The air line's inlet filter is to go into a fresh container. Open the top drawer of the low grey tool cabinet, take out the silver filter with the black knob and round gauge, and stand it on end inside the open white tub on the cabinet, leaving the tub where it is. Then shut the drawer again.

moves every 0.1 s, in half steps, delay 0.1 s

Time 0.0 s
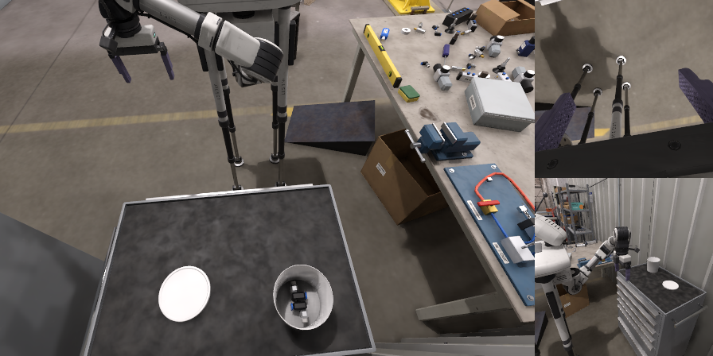C557 R415603407500600500400500491110e494588402

hold
R511500495499498503500
R529502487494496507500
R552504478491492513500
R571506472488490517500
R582508469487488519500
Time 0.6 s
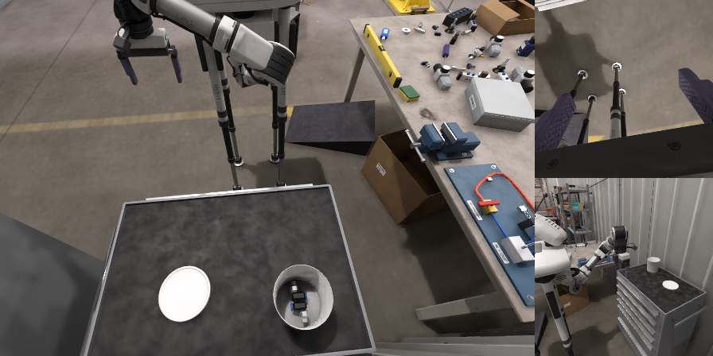C557 R422604403494600495401493487110e501591402

R584510468486488522500
R585514470486488522500e610544537
R585518470485488520500e616536561
R585520474485488520500e616534579
R584522477486488522460e606550577
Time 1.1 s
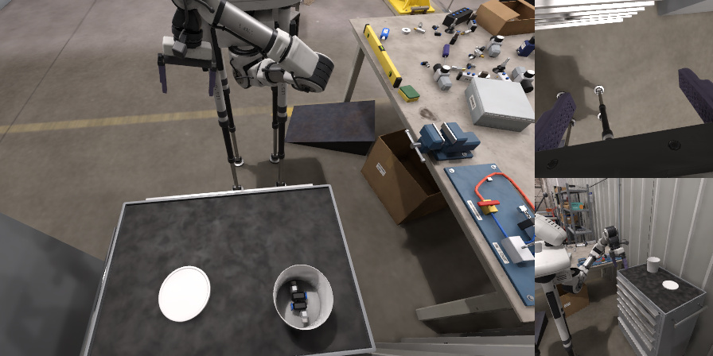C557 R445607395476595480406472479110e530602410

R584522477486486522460e594564571
R583524475486486522460e585564580
R584526477485488520500e578566587
R584528477485488520460e567584579
R582530477486486522470
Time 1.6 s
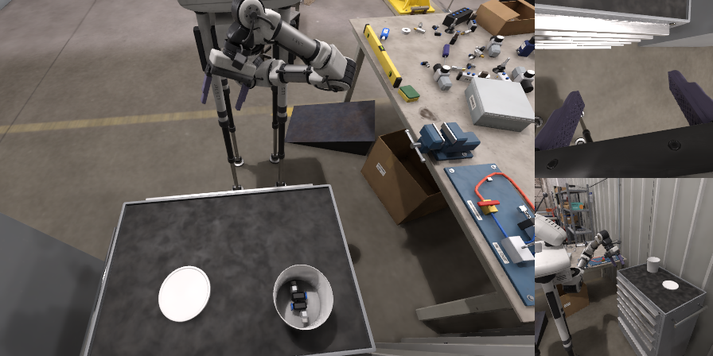C557 R467614389461585464417451474083e555618431

R580534478486486522500
R578536484484486523500
R578538488484486523500
R578542488484486523500
R576546489484486523500
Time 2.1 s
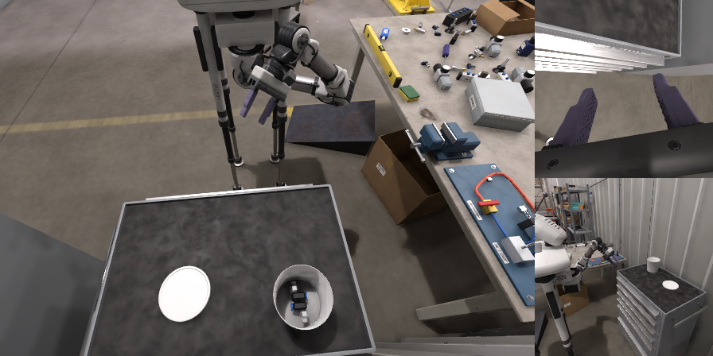C557 R488623385450569448433431473060e565648448

R574548492483484525500
R573550495483484525500
R571554496484486523500
R566556494484486523500
R561560494485486525500
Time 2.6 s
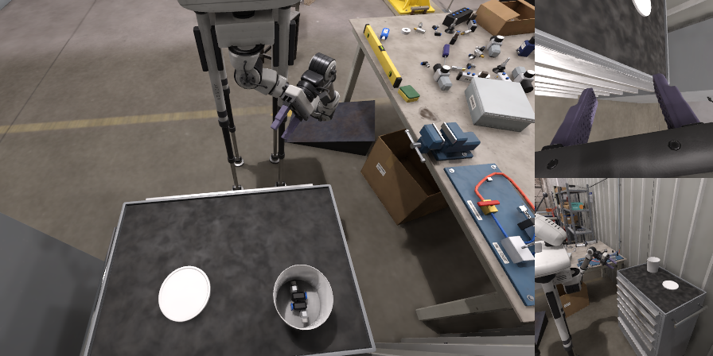C557 R507637383445548432454414478060e558683465

R557562494485484525500
R553564495484484523500
R547568496484486523500
R540570497483486525500
R533572496483484525500
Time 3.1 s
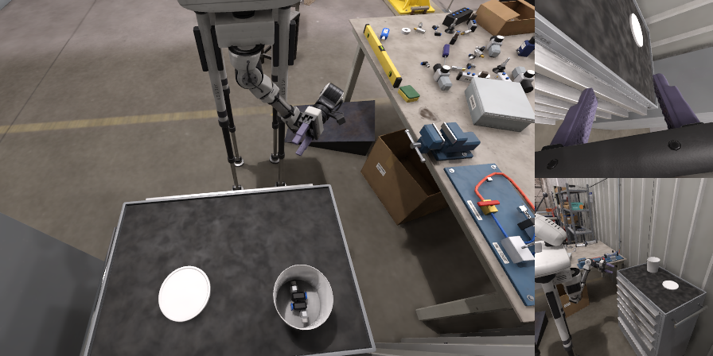C557 R521653382446524419477404487060e534712474

R529574496484484523500
R524574495486486522500
R520578495489490518500
R514584496493492514500
R506578499496496506500
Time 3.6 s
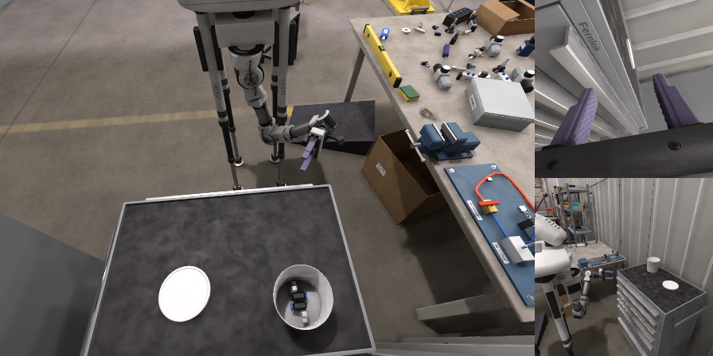C557 R528673380454502411497400499060e499729472

R500562500
R500540500500500500500
hold
hold
hold
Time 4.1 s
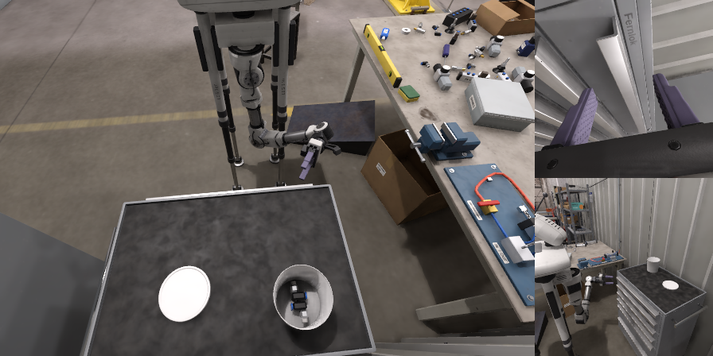C557 R528685380455500411500400501060e485731469

R499500498
R496500491
R492500482
R487502471
R481502463
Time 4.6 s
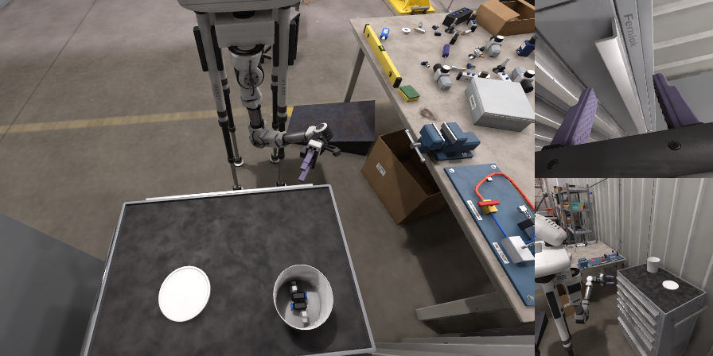C557 R527685378455500411499400500060e486731469

R481502458
R481502458502500499500
R481504458
R481502458
R486502465
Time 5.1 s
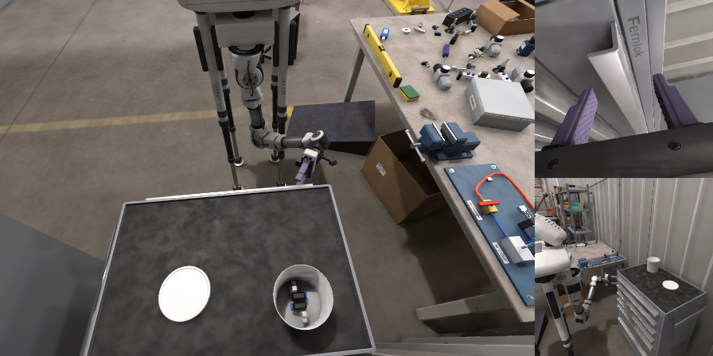C557 R521686367455501411499400499060e487731468

R491502476
R497502488
R498500496
hold
R500500500500500500460
R500500500500500500460
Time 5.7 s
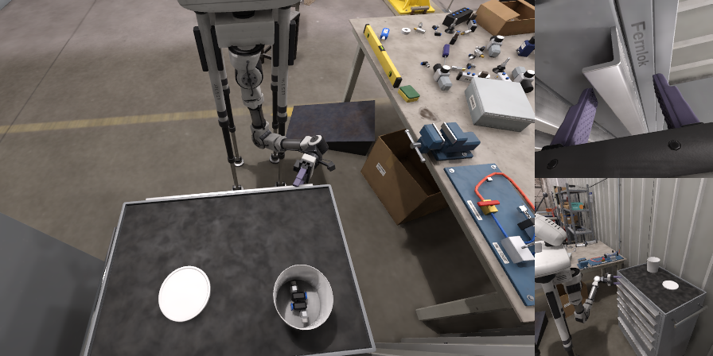C557 R520686362455501411499400499060e489731468

R500500500500500500460
R500500500500500500460
R500500500500500500460
R500498500500500500472
hold
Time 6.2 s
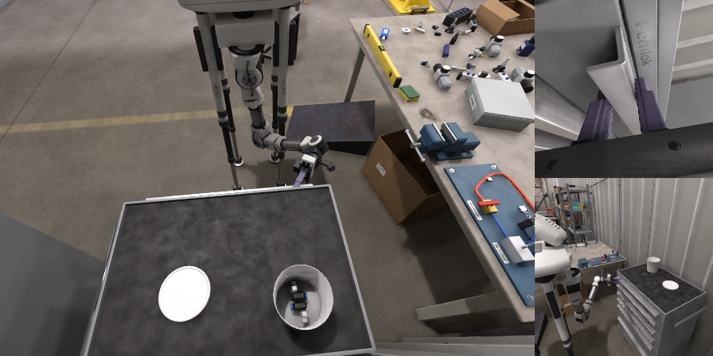C557 R520687362455501411499400499024e488731468

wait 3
R499494503
R499494507
R499494512
R500494513
R499494516
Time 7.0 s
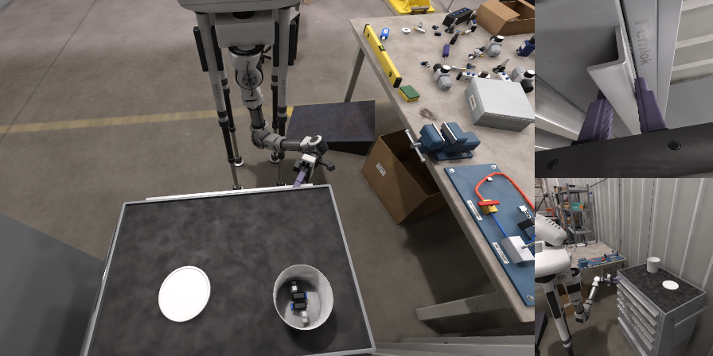C557 R520687363455501411500400500024e488731468

R498496521
R498496525
R497496526
R497496526
R497496526
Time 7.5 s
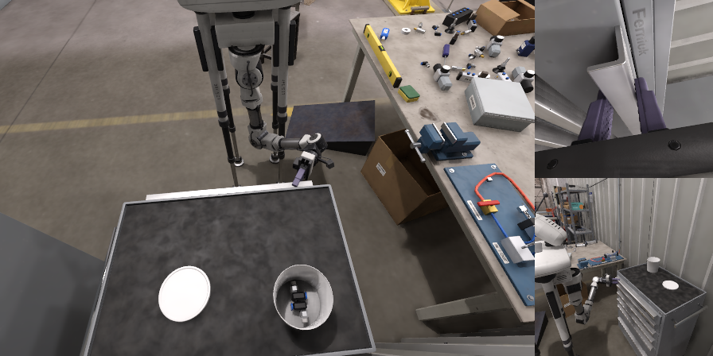C557 R519687366455500411499400500024e485731468

R497496528
R496496530
R497494537
R497494541
R497494546
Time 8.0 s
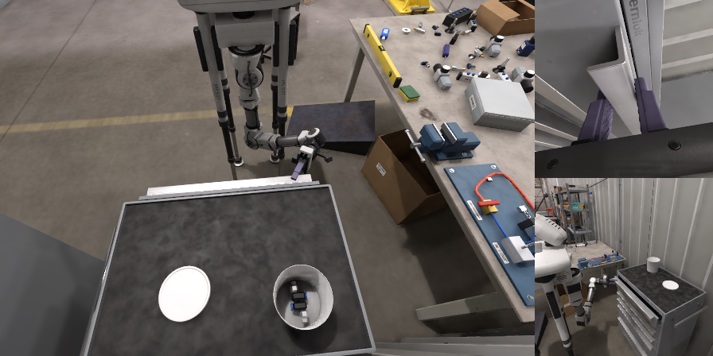C557 R519687374455500411499400500024e479731467

R497494550
R496494553
R497496554e471498489
R495496555
R496496553
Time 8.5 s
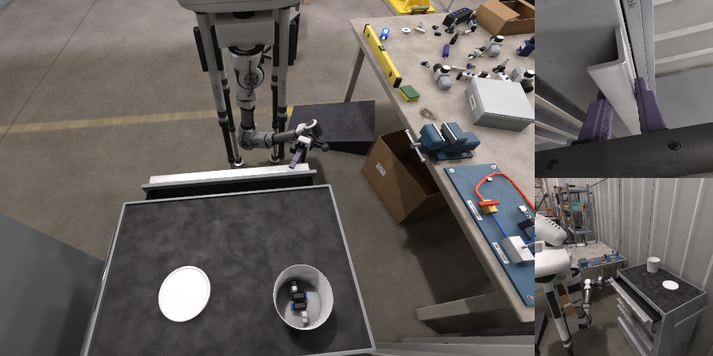C557 R518687387455500411499400500024e470731466

R494496549
R495494546
R494494540
R495494533
R496494520
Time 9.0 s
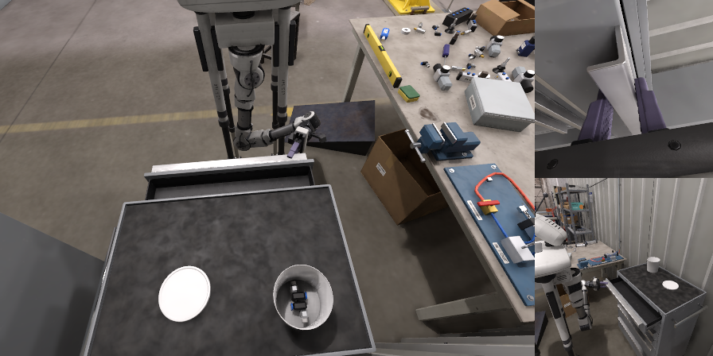C557 R516687398455500411499400500024e465730464

hold
hold
R496494511
R495494522
R494496536
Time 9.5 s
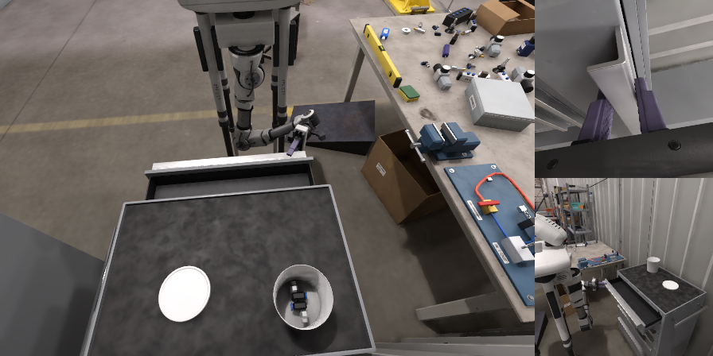C557 R516687401455500411499400500024e464730464

R495498542
R495498546
R497498546
R497498546e498502514
R496498548e499502522
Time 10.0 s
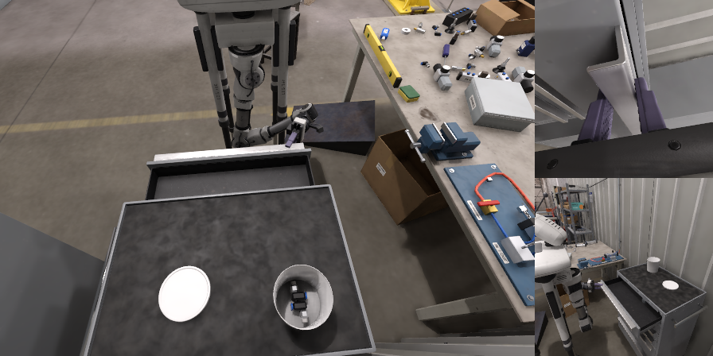C557 R515687412455500411499400500024e462730464

R496498548e500502520
R495498546502500499500e501502517
R497498541e502502523
R497498537e502502528
R498498529e501502526
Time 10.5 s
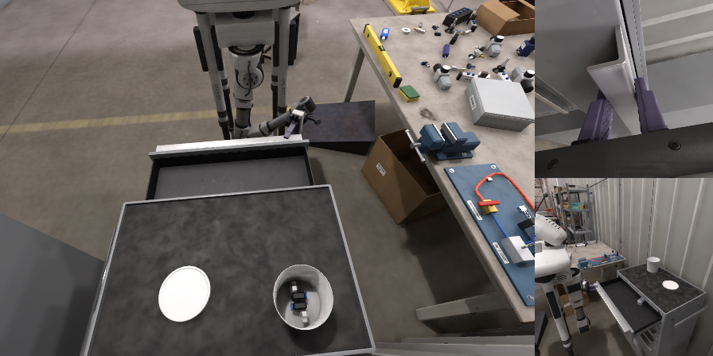C557 R514687423455500411500400500024e461730469

R498498525e501502522
R499498516e502500514
hold
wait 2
R500498504
R500498509
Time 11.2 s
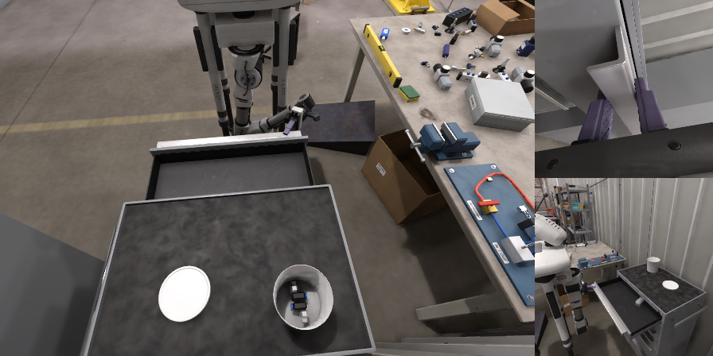C557 R514687427455500411500400500024e461730474

R500498513e502502510
R500496513e502502514
R500496513e503500512
R500496513e502500510
R499496516e502500510
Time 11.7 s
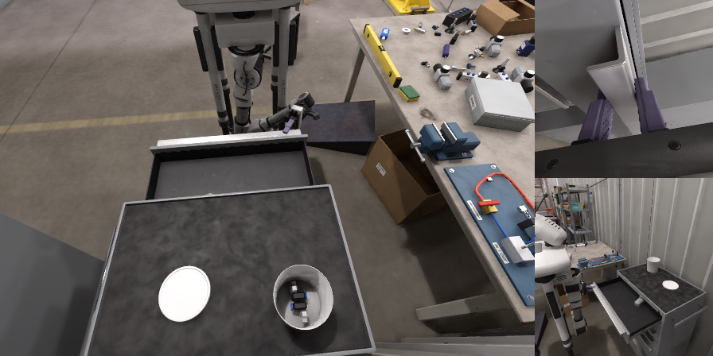C557 R514687430455500411500400500024e461730476

R499496516e502500510
R500496513e502500510
R500496513e503500512
R500496513e502502510
R500496513e502500510
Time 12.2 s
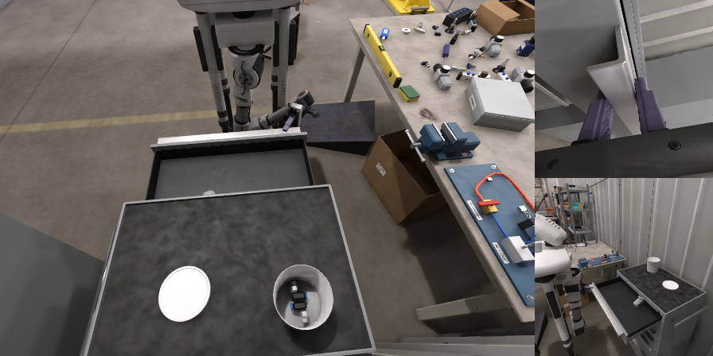C557 R513687433455500411500400500024e460730479

R500496513e502500510
R498496514e502500510
R499496516e502500510
R498496514e502500510
R500496513e502500510
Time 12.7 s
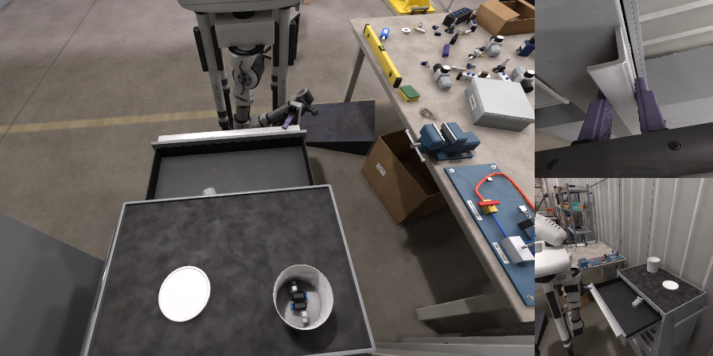C557 R513687436455500411500400500024e460729482

R500496513e502500510
R500494513e502498508
R500494513e502500508
R500494513e504500509
R500494515e504500509
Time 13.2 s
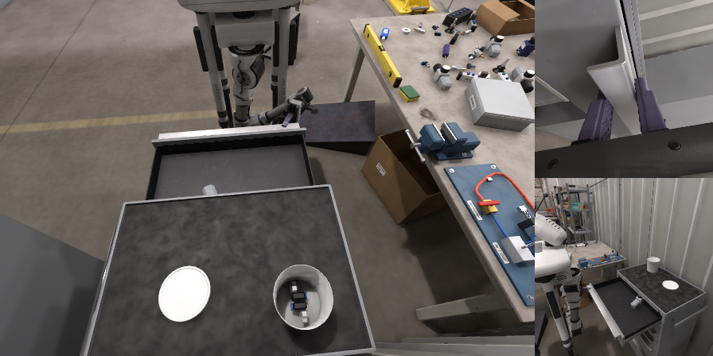C557 R513687439455501411500400500024e460729485

R500494513e503500507
hold
hold
hold
R500500500500500500500
hold
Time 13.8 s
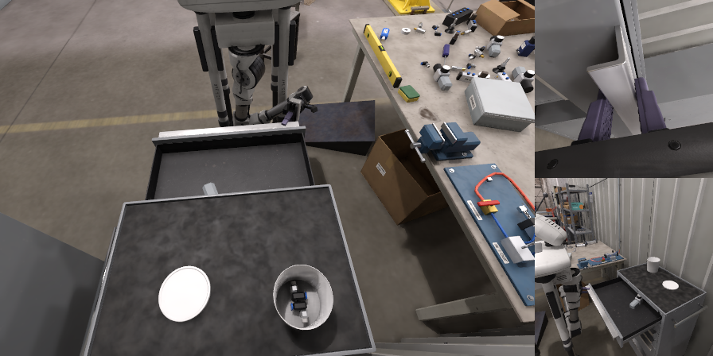C557 R512687441455501411500400500024e459729486

hold
hold
R500500500500500500526
hold
hold
hold
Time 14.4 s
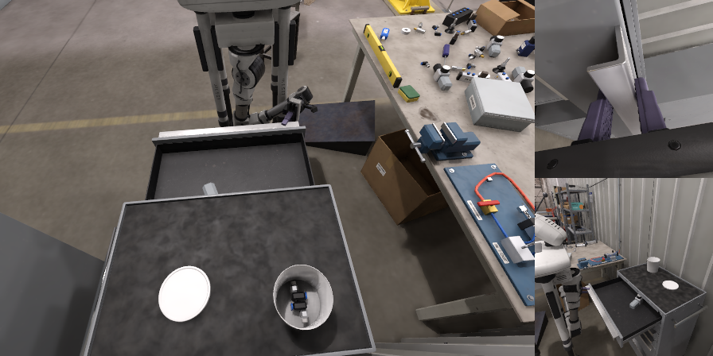C557 R512687441455500411500400500025e459729486

hold
hold
R510498502
R535498508e540508506
R557498513e562508511
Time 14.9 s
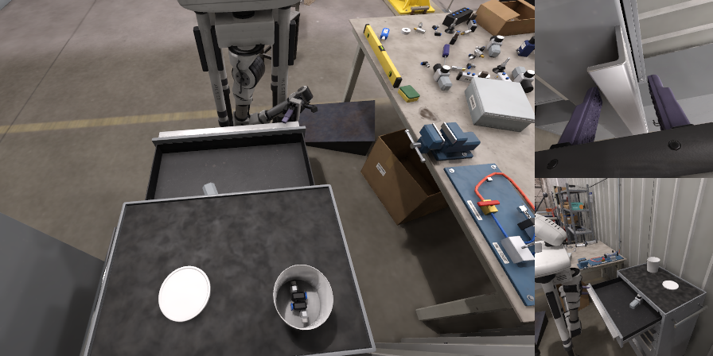C557 R513686441455500411499400500050e460729486

R563496513e569506510
R560496512e564504510
R553498509e553502511
R546498509e545498512
R546498505499496498500e537496514
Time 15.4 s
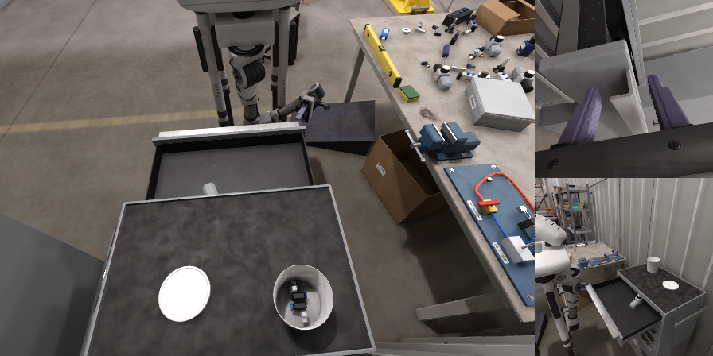C557 R528686444454500411499400500050e476731488

R554500493496486495500e521498512
R561500479491476491500e508498512
R573500466491472486500e513498514
R573498462497474484500e525496511
R547498474499484489500e520498506
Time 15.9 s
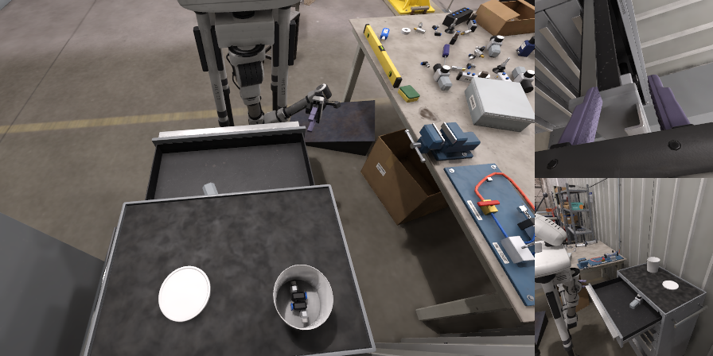C557 R543686441467499406493400504050e483730491

R519498489e507498501
Re499500498
R500500500
hold
hold
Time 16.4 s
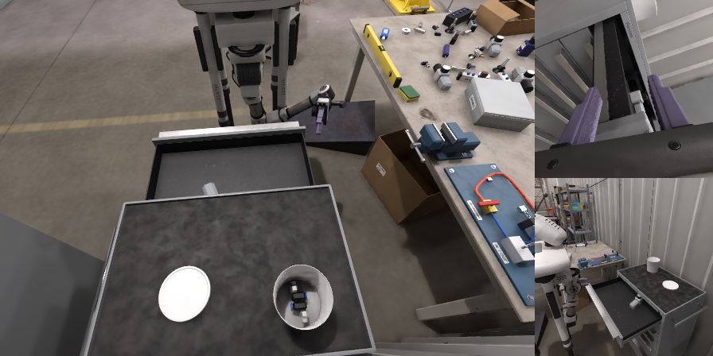C557 R549686438473500404488401504050e485729492

hold
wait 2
R499502498
R500504496498500501500
R500504496497498503500e494502492
R500504496
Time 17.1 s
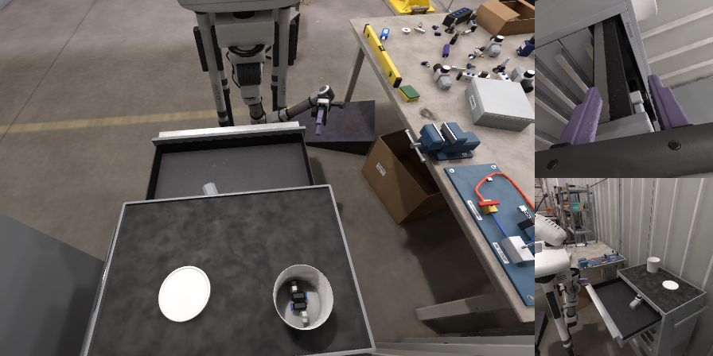C557 R549686437473499404489401504050e485730491

R500504496499498503500
R500504491496498502500
R502504490496498502500e493504481
R502504490496498502500e495504476
R501502488496498502500e495504476
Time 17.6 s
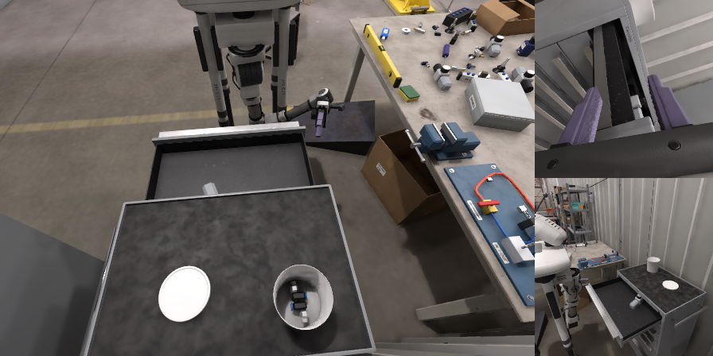C557 R549687435475496403491401507050e483730488

R503500488495498503500e496502478
R505498487495498503500e498502477
R508498488496498500500e500502476
R509496487496496500500e503502474
R511492486495496498500e506502475
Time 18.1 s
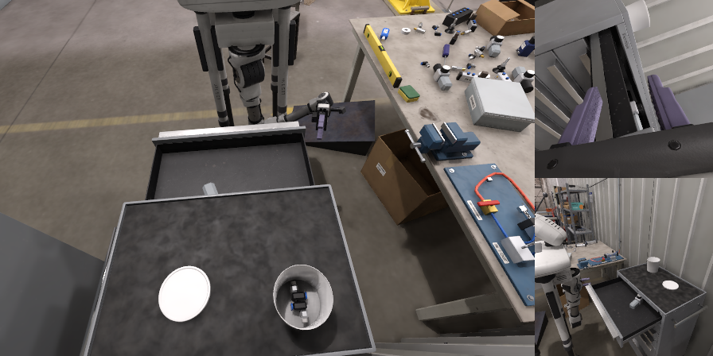C557 R550687432477491403492401511050e482731482

R513490485e511502475
R513488485497498497500e513500476
R516486486496496495500
R519484489497496495500
R519482489497498495500
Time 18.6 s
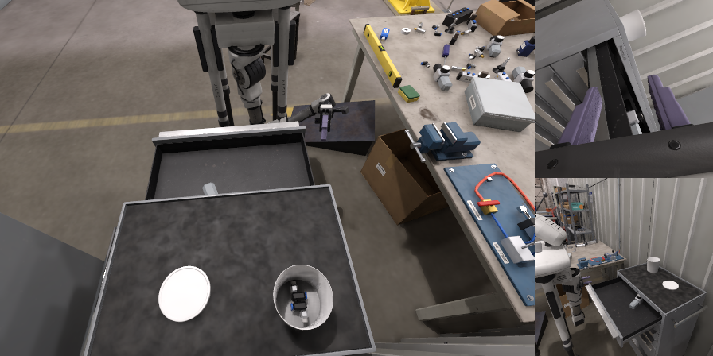C557 R554684428480488403489402514050e485731476

R520482491499498494500
R519482493501496493500e523498494
R520482495501496493500e523498503
R523482498502494490500e528496507
R525482497504496489500e531494505
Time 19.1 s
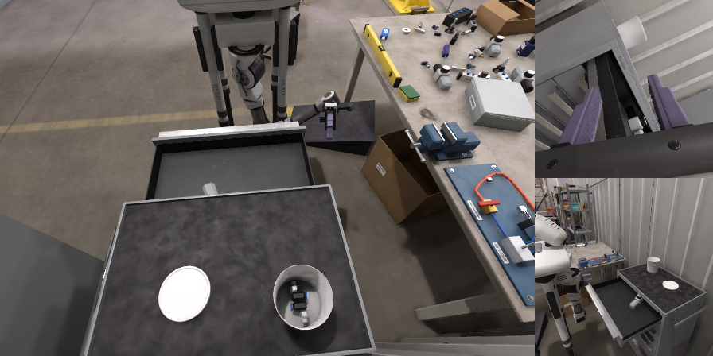C557 R559680427482489402483403514050e491731472

R522486501505496491500e530494508
R521488502507496492500e527494510
R520492504508496494500e525494515
R518494505508496494500e524494518
R519498507508496494500e520496519
